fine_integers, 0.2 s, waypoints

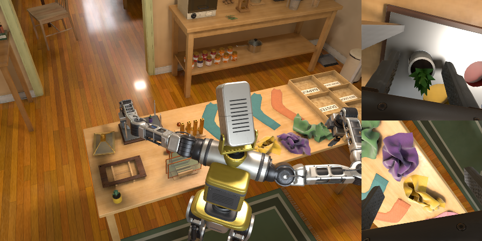R 445 -428 321, 28 8 -96, -92 -24 -29, 110. L 366 715 52, 15 13 -98, 63 -77 0, 58. Base. Camera -851 -37 1449, 68 22 -69, 34 -94 3
44519,-42842,32081,-22892,17635,-2536,11000,36621,71460,5217,-28823,-10295,-2851,5846,0,0,0

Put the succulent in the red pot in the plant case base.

44552,-42867,32031,-22958,17530,-2512,11000,36585,71448,9164,-28866,-10149,-2826,5846,-1,0,1
